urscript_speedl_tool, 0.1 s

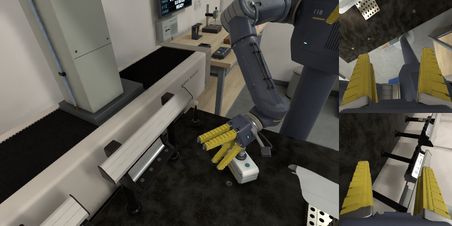R 87 482 398, -82 42 -37, -38 -91 -18, 110. L 517 184 581, 0 100 0, -59 0 81, 110. Camera 698, -4 61 79, 100 7 0

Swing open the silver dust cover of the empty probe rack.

speedl(in_tool([0.000, -0.016, 0.025, 0.00, 0.00, 0.00]), a=5) # right
rq_move(0) # right
speedl(in_tool([0.000, 0.000, 0.000, 0.00, 0.00, 0.00]), a=5) # left
rq_move(0) # left
